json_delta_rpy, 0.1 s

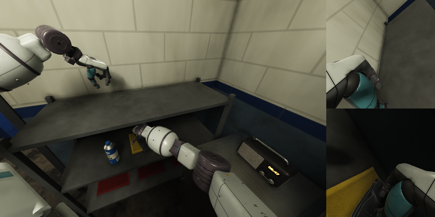R 625 481 850, 30 -5 -95, 40 91 8, 16, tips 21 33 153, 23 84 154, 9 54 93. L 509 602 1344, 12 24 -96, -96 27 -5, 16, tips 22 -33 153, 23 -84 155, 9 -54 93. Head 25 33. Camera 117 37 1563, 76 35 -54, 42 -91 0

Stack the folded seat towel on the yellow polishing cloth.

{"right": {"position": {"x": 0.0, "y": -0.1, "z": 0.0}, "grip": 0.07, "thumb": {"thumb_x": 1.0, "thumb_y": 2.3, "thumb_z": 0.0}, "index": {"index_x": 1.0, "index_y": -1.9, "index_z": 0.0}, "middle": {"middle_x": 0.0, "middle_y": -1.0, "middle_z": -2.0}}, "left": {"position": {"x": 0.0, "y": -0.1, "z": 0.0}}}
